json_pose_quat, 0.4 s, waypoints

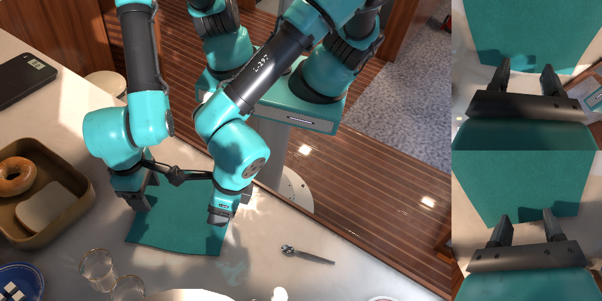R 656 -131 42, -4 18 -98, 98 17 -1, 56. L 635 31 42, 3 -19 -98, -99 -17 1, 56. Camera 1033 180 714, -62 -21 -76, -34 94 1
{"right": {"position": [0.656, -0.131, 0.042], "rotation": [0.073, -0.640, -0.763, -0.057], "gripper": 0.056}, "left": {"position": [0.635, 0.031, 0.042], "rotation": [0.063, 0.762, -0.641, 0.070], "gripper": 0.056}}

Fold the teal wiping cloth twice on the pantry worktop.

{"right": {"position": [0.656, -0.126, 0.020], "rotation": [0.074, -0.644, -0.759, -0.058]}, "left": {"position": [0.634, 0.030, 0.020]}}
